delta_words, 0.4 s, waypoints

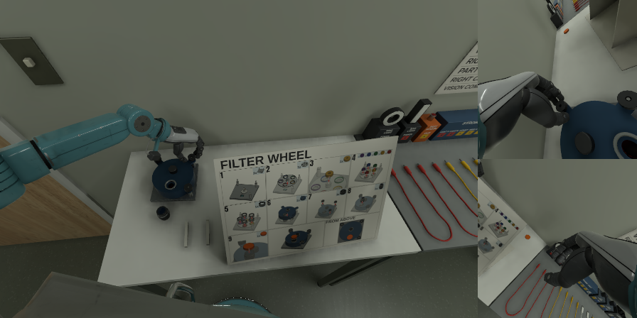R 507 278 260, 0 100 0, -21 0 98, 34, tips 15 22 125, 24 72 125, 6 71 125. L -156 550 440, -1 100 0, -83 -1 -56, 26, tips 15 -26 124, 24 -66 126, 7 -66 125. Base. Head 10 52. Camera 621, 0 79 61, 100 0 0

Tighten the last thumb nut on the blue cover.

R right 0t500500500i500500500m500500500 L right 2 ccw 40 open 1t500500500i500500500m500500500 B500500500
